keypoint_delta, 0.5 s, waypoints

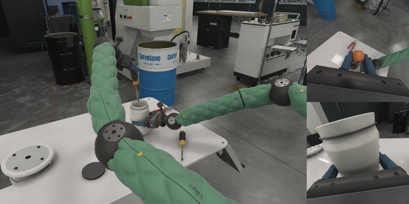R -90 614 1028, -90 14 42, 42 0 91, 100. L -104 324 1007, 47 64 61, 81 -3 -59, 32. Camera 695, -1 45 89, 100 2 0

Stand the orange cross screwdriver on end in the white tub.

R499500501505501508497502490 L501628493479491525531489487
